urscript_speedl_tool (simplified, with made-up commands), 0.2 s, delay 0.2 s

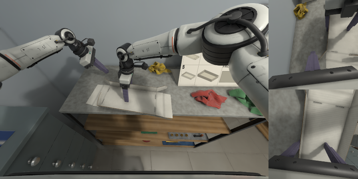R -35 442 362, 0 100 -1, -17 -1 -99, 99. L -185 375 493, 44 87 23, 11 20 -97, 0. Base. Head 0 49. Camera 1350, 0 75 66, 100 0 0

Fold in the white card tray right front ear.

right: speedl(in_tool([0.000, 0.000, 0.000, 0.00, 0.00, 0.00]), a=5)
right: rq_move(56)
left: speedl(in_tool([-0.035, -0.040, 0.100, 0.00, 0.00, 0.00]), a=5)
left: rq_move(255)
set_base([0.000, 0.000, 0.00])
set_head([0.00, 0.00])
